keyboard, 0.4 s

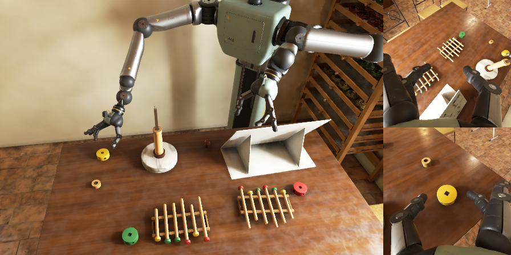R -393 962 928, -35 58 -74, -91 -4 41, 81, tips 0 -50 145, 23 96 135, 0 48 147, -23 103 129. L 211 634 743, -49 67 -55, -75 0 66, 66, tips 0 43 145, 23 -103 129, 0 -41 147, -23 -98 133. Base. Camera 1036, 1 68 73, 100 -2 0

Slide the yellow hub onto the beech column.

R> a1 f1 s1 x1 L> w1
